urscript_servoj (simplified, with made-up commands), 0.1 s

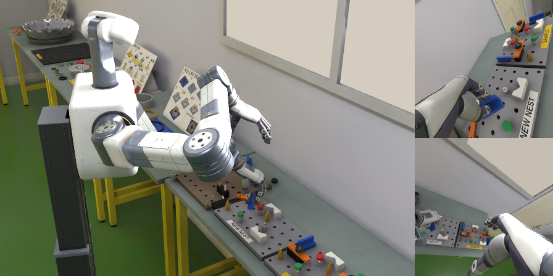R joints 108 50 -81 128 -103 93 -103, 461 -150 454, 0 0 -100, 100 0 0, 96, tips 15 -12 123, 21 106 124, 4 106 125, -13 107 122, -28 104 102. L joints 21 12 -38 102 7 -75 25, 541 39 110, 4 -1 -100, -96 29 -4, 5, tips 15 -36 124, 24 -56 125, 7 -56 125, -10 -42 56, -22 -42 51. Torso joints 888. Base. Camera 133 -1459 1126, 14 88 -44, 99 -16 -1
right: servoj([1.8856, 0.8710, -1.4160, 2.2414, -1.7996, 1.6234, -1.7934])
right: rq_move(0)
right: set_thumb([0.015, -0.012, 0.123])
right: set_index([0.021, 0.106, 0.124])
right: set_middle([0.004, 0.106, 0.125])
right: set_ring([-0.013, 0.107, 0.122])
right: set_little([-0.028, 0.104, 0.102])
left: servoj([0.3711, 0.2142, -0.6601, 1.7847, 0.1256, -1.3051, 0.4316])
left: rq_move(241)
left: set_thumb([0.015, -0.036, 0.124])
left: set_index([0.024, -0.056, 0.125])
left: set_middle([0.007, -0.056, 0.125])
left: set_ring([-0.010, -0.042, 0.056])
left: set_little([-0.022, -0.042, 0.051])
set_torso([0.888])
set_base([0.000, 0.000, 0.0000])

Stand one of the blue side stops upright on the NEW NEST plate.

right: servoj([1.8849, 0.8721, -1.4159, 2.2419, -1.7995, 1.6224, -1.7935])
left: servoj([0.5311, 0.1969, -0.7944, 1.6122, 0.3633, -1.1681, 0.2481])
left: rq_move(255)
left: set_thumb([0.017, -0.051, 0.119])
left: set_index([0.022, -0.049, 0.123])
left: set_middle([0.006, -0.049, 0.121])
left: set_ring([-0.011, -0.042, 0.057])
left: set_little([-0.021, -0.041, 0.052])
set_base([0.000, 0.000, 0.0001])
